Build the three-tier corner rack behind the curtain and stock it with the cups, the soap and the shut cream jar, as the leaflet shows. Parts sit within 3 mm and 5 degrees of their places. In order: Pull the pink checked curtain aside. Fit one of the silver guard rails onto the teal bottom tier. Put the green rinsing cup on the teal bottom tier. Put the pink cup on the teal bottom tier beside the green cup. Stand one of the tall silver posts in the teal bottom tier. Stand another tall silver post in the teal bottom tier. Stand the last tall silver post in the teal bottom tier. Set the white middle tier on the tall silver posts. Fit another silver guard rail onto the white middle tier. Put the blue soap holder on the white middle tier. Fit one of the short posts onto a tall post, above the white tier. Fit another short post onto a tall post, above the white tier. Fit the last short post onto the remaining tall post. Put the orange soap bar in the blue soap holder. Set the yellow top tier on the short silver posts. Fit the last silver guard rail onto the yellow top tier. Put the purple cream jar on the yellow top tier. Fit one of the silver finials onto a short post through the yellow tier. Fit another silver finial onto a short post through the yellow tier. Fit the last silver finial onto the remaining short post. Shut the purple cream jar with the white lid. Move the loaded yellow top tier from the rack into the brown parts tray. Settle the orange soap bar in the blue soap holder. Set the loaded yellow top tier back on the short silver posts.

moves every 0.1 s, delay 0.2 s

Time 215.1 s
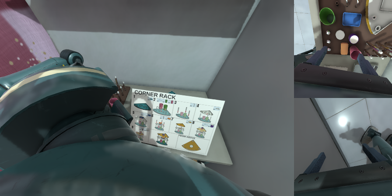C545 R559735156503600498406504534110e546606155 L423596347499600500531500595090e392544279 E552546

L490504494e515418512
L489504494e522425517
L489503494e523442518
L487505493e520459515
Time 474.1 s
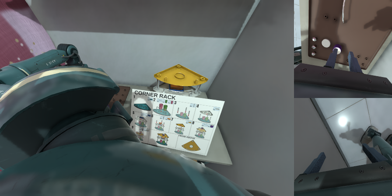C545 R559735156503600498406503534110e547606156 L407598369500600499510501600032e394541296 E552546

L457523492500501500500e499507493
Re501500501 L457524493e501508497
L458526495e502509502
L461528496e503510505
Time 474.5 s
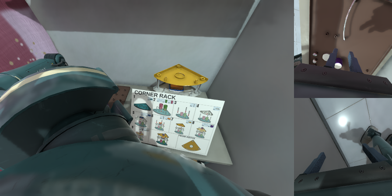C545 R559735156503600498406503535110e546606156 L388607365500600499511501599032e393544292 E552546

L465529496e504512508
L476528498e504513509
L487525501
L495515502
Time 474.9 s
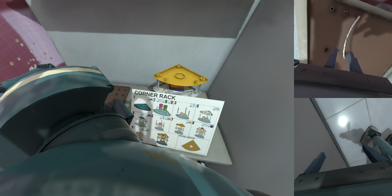C545 R559735156503600498406503535110e547606157 L372620363500600499511501599032e394549294 E552546

hold
hold
hold
hold
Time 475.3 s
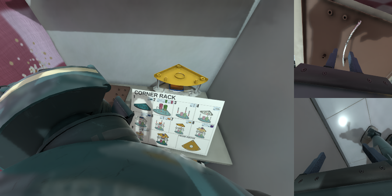C545 R559735156503600498406503535110e546606156 L370625364500600499511501599032e396552297 E552546

L500504501
L499508502
L499510503
L500510502
L501510501
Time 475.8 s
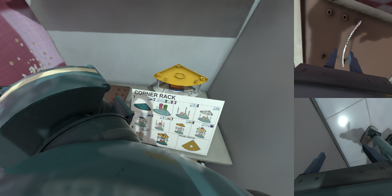C545 R559735156503600498406503535110e546606156 L370626364500600500511501599032e396552297 E552546

L500511501
L500511502
L500511501
L500507501
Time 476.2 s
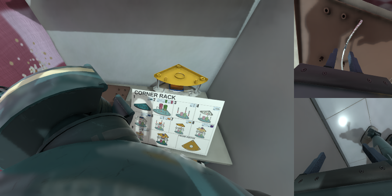C545 R559735156503600498406503535110e546606156 L370631365500600499511501599032e397554299 E552546

hold
hold
hold
L500500499500501500468
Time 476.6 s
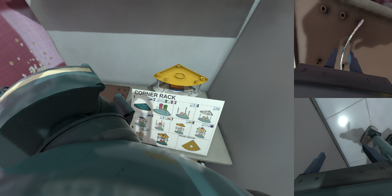C545 R559735156503600498406503535110e546606156 L370634365500600499511501599032e398556301 E552546

hold
hold
hold
hold
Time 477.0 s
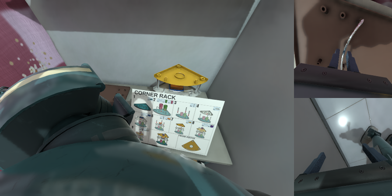C545 R559735156503600498406503535110e546606156 L370634365500600499512501599016e398556300 E552546

L500500500
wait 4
L499495500
L499490500
L499488500
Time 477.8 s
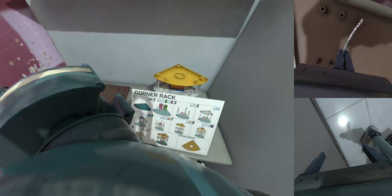C545 R559735156503600498406503535110e546606156 L370634365500600499512501599004e398556300 E552546

L499488499
L500488499
L500488499e498497495
L500488500
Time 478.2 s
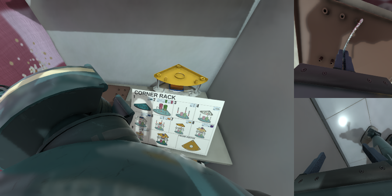C545 R559735156503600498406503535110e546606156 L370629365500600499512501599004e397553300 E552546

L500489500
L500493500
L500497500
hold
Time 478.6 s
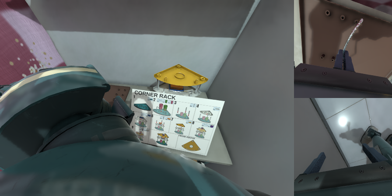C545 R559735156503600498406503535110e547606156 L370624365500600499512501599004e396551298 E552546

hold
L507494502
L515487503
L523478503
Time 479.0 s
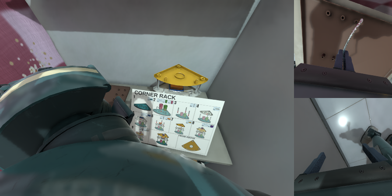C545 R559735156503600498406503535110e547606156 L370624365500600499511501599004e396551298 E552546

L529472503
L532470504501500500500e497490491
L532471504e498492494
Re499500499 L533473506e499492499
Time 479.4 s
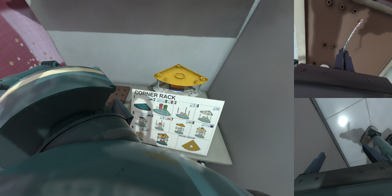C545 R559735156503600498406503535110e547606156 L380614366499600500512500599004e394547295 E552546

L535475506e500492503
L538476507e500493506
L540477507e501494508
L539477505e502495509
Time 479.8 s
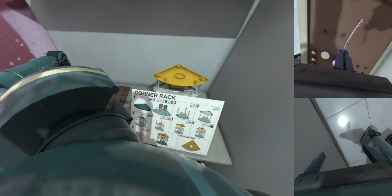C545 R559736156503600498406503535110e547606157 L395603369499600501511500599004e394543294 E552546

L538476504e502494510
L538476505e503495513
L539477505e504496516
L539477506e505496518
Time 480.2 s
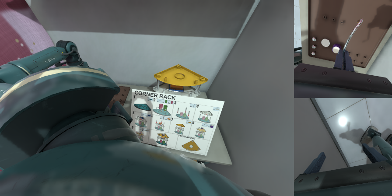C545 R559736156503600498406503535110e547606157 L411593371499600501512499599004e394541297 E552546

L539478507e507496521
L538477508e509496524
L538476508e510490524
L539476507e511486525
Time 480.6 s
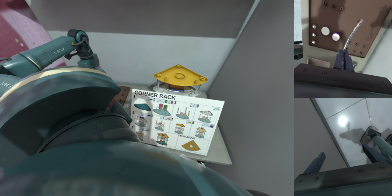C545 R559735156503600498406503534110e547606156 L428583373499600500512500599004e396539305 E552546

L539477506e512484524
L540479503e513487523
L541482500
L541485497
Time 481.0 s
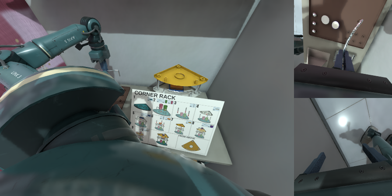C545 R559736156503600498406503535110e547606157 L444573376499600500512500599004e401534315 E552546

L541487494
L542488494
L543487494
L543486494
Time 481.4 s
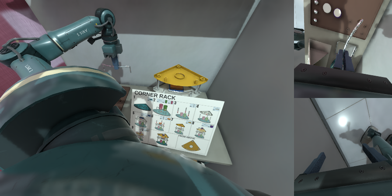C545 R559736156503600498406503535110e547606157 L462567374499600500511500599004e407532324 E552546

L543486493
L543488492
L543490491
L544493490
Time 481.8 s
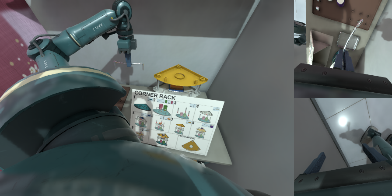C545 R559736156503600498406503535110e547606157 L480561371499600500512500599004e418533335 E552546

L544496489
L544499489
L544499488e535498517
Re498500497 L544500488e536497515
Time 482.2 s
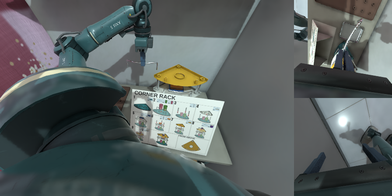C545 R559736156503600498406503535110e547606157 L499558367499600500512500599004e431534345 E552546

L544500488
L544500488
L544500489e536491508
L543501489e534486506
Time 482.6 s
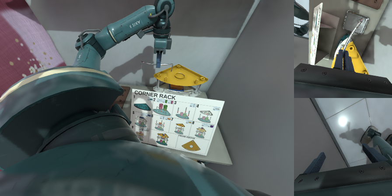C545 R559735156503600498406503534110e547606156 L517558362499600500512500599004e447533352 E552546

L542502489e534484503
L541505491e535490502
L539508494e534496501
L533511495
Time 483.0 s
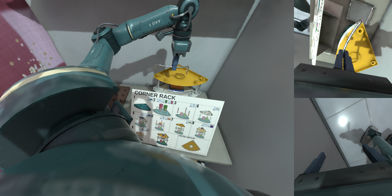C545 R559735156503600498406503535110e547606157 L536559357499600500512500599004e462528354 E552546

L524512496
L512508497
L504503499
hold
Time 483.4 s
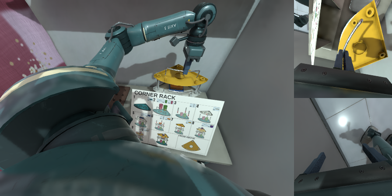C545 R559735156503600498406503535110e547606157 L548563355499600500512500599004e475528354 E552546

hold
L500501499
L500502497
L499502497
L499501497
